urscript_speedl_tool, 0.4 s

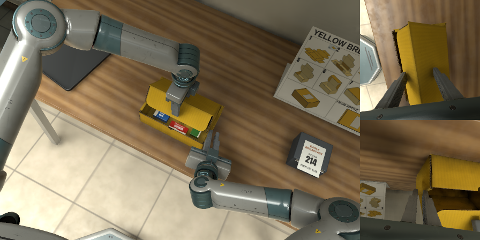R 198 983 437, 23 46 86, -95 -9 30, 12. L 84 918 520, 5 100 9, 45 -10 89, 67. Base. Camera 1861, 8 89 45, 100 -9 0

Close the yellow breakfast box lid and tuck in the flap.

speedl(in_tool([0.000, 0.000, 0.000, 0.00, 0.00, 0.00]), a=5) # right
rq_move(231) # right
speedl(in_tool([0.000, -0.028, 0.038, -0.25, -0.01, 0.02]), a=5) # left
rq_move(124) # left
set_base([0.000, 0.000, 0.000])
